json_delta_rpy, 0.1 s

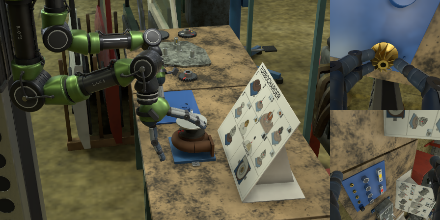R 483 -293 221, 65 -9 -76, 76 15 63, 126, tips 0 -75 146, 12 74 147, -12 74 147. L 394 238 62, 0 0 -100, 32 -95 0, 27, tips 0 21 145, 12 -23 146, -12 -23 147. Base. Camera 491 -1603 1028, -3 88 -48, 100 3 -2

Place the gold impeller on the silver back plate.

{"left": {"position": {"x": 8.9, "y": -16.2, "z": 10.8}, "grip": 0.10}}
